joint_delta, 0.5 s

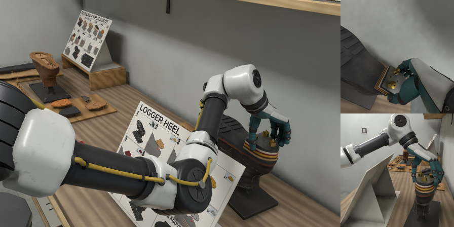R joints 35 42 75 7 -87 36, 496 -619 216, -7 -7 -99, 58 -81 1, 63, tips 15 7 124, 21 86 125, 4 85 125, -13 85 122, -28 87 109. Torso joints 405. Base. Camera -270 -427 658, 89 9 -44, 12 -99 4

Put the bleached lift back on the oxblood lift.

R495502504504503505517t501492500i500509500m500510500r500510500l500508498 B500500500
